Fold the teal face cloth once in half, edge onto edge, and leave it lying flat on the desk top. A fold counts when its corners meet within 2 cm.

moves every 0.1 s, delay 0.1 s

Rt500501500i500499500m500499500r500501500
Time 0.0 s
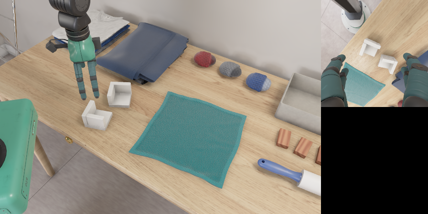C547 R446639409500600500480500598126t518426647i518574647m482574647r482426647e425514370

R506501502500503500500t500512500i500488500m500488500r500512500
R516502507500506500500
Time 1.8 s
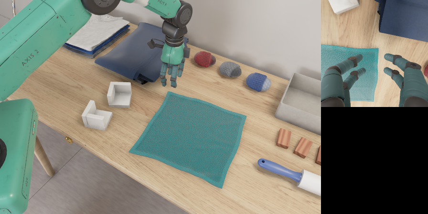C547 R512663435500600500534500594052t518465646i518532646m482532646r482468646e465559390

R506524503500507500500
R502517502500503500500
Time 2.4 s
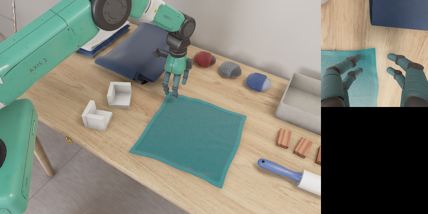C547 R515672436500600500542500591059t518463647i518537647m482537647r482463647e469570392

hold
R500500500t500507500i500493500m500493500r500507500
R500503500t500512500i500488500m500488500r500512500
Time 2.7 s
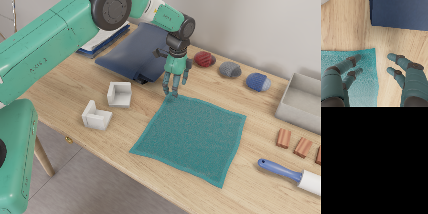C547 R515672436500600500542500591059t518463647i518537647m482537647r482463647e468569392

R500505500t500502500i500497500m500497500r500503500
R500506499500499500500t500510497i500485496m500485496r500515496
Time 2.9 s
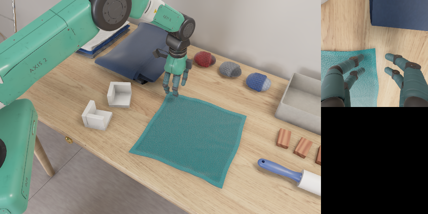C547 R515673436500600500542500591043t518471647i518530647m482530647r482470647e469570392

R499506499t500502499i500497499m500497499r500503499
R499506499500498500500t500513497i500482495m500482495r500518495
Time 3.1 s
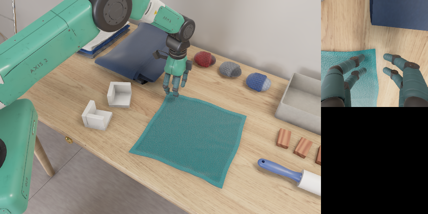C547 R515674436500600500542500591041t518471646i518528646m482528646r482472646e469570392

R499506499t500498501i500501501m500501501r500499501
R500506499t500508499i500487497m500487497r500513497
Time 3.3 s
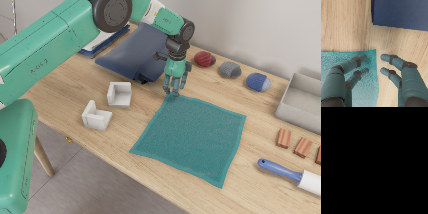C547 R514675436500600500540500592023t518479644i518518644m482518644r482482644e469571392

R500506499500499499500t500496502i500507503m500507503r500493503
R500506500i500507502m500507502r500493502
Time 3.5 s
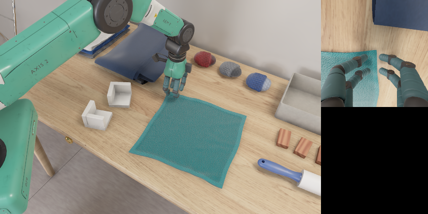C547 R514677435500600500540500592020t518480645i518516644m482516644r482484644e469572392

R500506501
R500506500
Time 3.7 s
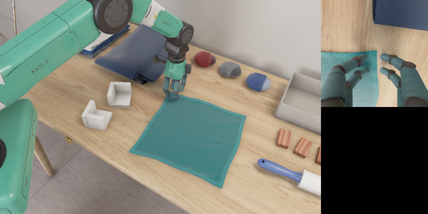C547 R514678435501600500539500592031t518476646i518523646m482523646r482477646e469572392

R500505500
R500505500
